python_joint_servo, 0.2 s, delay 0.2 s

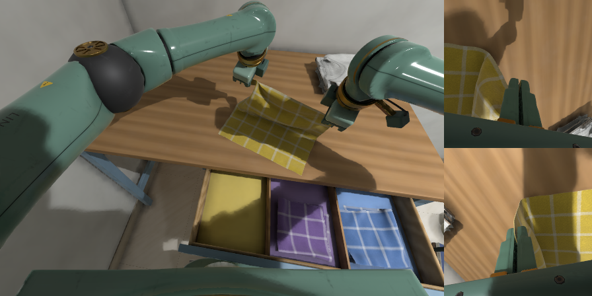R joints 83 58 -72 124 100 -117 42, 495 -281 917, 34 -15 -93, -78 49 -37, 2. L joints 97 -10 -89 47 93 -84 -36, 658 -85 911, 40 -9 -91, 78 -49 39, 2. Torso joints 254. Base. Head 0 57. Camera 172 0 1274, 54 0 -84, 0 -100 0
right.servo_j([1.443, 1.020, -1.264, 2.168, 1.743, -2.046, 0.740])
right.gripper.move(0.002)
left.servo_j([1.701, -0.169, -1.561, 0.826, 1.624, -1.472, -0.626])
left.gripper.move(0.002)
torso.move(0.254)
base.move(0.000, 0.000, 0.000)
head.move(-0.002, 0.996)

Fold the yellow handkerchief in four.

right.servo_j([1.437, 1.018, -1.255, 2.136, 1.730, -2.030, 0.703])
right.gripper.move(0.000)
left.servo_j([1.663, -0.262, -1.557, 0.642, 1.584, -1.398, -0.735])
left.gripper.move(0.000)
